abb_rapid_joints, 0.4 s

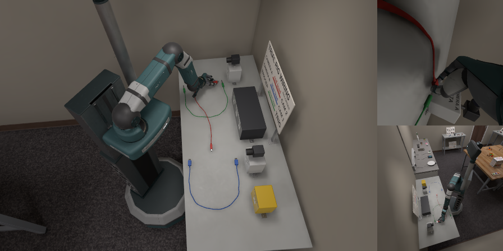R joints -87 70 94 -46 -67, 117 660 882, 58 57 -58, -70 71 0, 5, tips 17 31 125, 16 59 126, 7 45 63. Torso joints 778. Base. Camera 615 -296 2024, -34 43 -84, 84 54 -6
MoveAbsJ [-87.2,69.5,94.1,-46.3,-67.0], vmax, fine, tool0;
g_MoveTo 5.3;
Set_thumb [17.5,31.4,124.5];
Set_index [15.8,58.7,126.0];
Set_middle [6.5,44.7,62.7];
Set_torso [778.1];
Set_base [0.0,0.0,0.0];

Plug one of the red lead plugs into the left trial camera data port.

MoveAbsJ [-87.8,65.4,84.5,-24.7,-57.1], vmax, fine, tool0;
g_MoveTo 0.0;
Set_thumb [19.9,61.9,111.5];
Set_index [21.7,27.0,109.7];
Set_middle [6.4,44.3,63.1];
